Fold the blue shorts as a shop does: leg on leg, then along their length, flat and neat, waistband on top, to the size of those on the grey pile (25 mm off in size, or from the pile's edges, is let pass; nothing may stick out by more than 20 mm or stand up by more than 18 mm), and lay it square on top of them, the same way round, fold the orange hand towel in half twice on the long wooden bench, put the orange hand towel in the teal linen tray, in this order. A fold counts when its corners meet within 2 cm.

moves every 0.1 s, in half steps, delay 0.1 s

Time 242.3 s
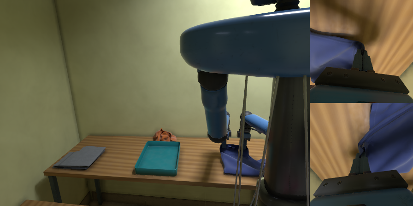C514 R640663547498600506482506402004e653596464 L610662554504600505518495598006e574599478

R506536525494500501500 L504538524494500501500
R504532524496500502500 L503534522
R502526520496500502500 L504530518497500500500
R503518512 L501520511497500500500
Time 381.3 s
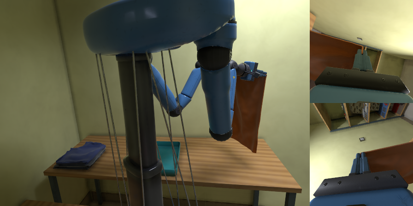C514 R646532510592524531477597493002e569584453 L625532571592524531522403509003e524578528

hold
hold
hold
hold
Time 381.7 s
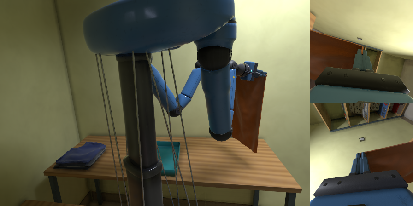C514 R646532510592524531477597493002e569584453 L625532571592524531522403509003e524578528

hold
hold
hold
hold
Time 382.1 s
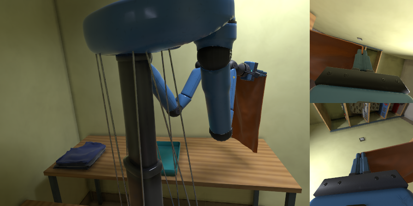C514 R646532510592524531477597493002e569584453 L625532571592524531522403509003e524578528

hold
hold
hold
hold
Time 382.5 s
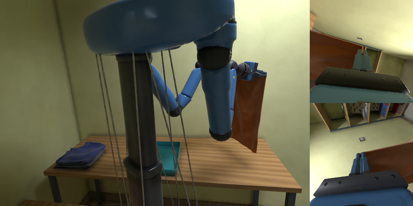C514 R646532510592524531477597493002e569584453 L625532571592524531522403509003e524578528

hold
hold
R502500504500498500500 L499500504500498500500
R504502511 L498504509
R507506521500494500500 L496506515500494500500
